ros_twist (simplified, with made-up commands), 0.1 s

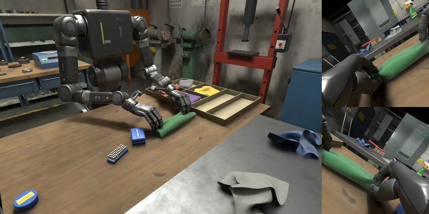R 510 -94 833, 52 21 -83, 83 11 55, 2, tips 18 44 121, 19 62 126, 4 60 126, -13 55 122, -27 55 110. L 507 88 831, 52 -21 -83, -83 10 -55, 5, tips 19 -42 122, 22 -63 127, 4 -60 126, -13 -55 123, -28 -54 109. Base. Camera 1051 -616 1272, -64 64 -42, 71 70 -2

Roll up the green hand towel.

right_twist: {linear: {x: 0.000, y: 0.000, z: 0.000}, angular: {x: 0.00, y: 0.00, z: 0.00}}
right_gripper: {position: 0.000}
right_thumb: {thumb_x: 0.000, thumb_y: 0.000, thumb_z: 0.000}
right_index: {index_x: 0.000, index_y: 0.000, index_z: 0.000}
right_middle: {middle_x: 0.000, middle_y: 0.000, middle_z: 0.000}
right_ring: {ring_x: 0.000, ring_y: 0.000, ring_z: 0.000}
right_little: {little_x: 0.000, little_y: 0.000, little_z: 0.000}
left_twist: {linear: {x: 0.002, y: 0.003, z: -0.004}, angular: {x: 0.00, y: 0.00, z: 0.00}}
left_gripper: {position: 0.000}
left_thumb: {thumb_x: 0.000, thumb_y: 0.000, thumb_z: 0.000}
left_index: {index_x: 0.000, index_y: 0.000, index_z: 0.000}
left_middle: {middle_x: 0.000, middle_y: 0.000, middle_z: 0.000}
left_ring: {ring_x: 0.000, ring_y: 0.000, ring_z: 0.000}
left_little: {little_x: 0.000, little_y: 0.000, little_z: 0.000}
cmd_vel: {linear: {x: 0.000, y: 0.000}, angular: {z: 0.00}}
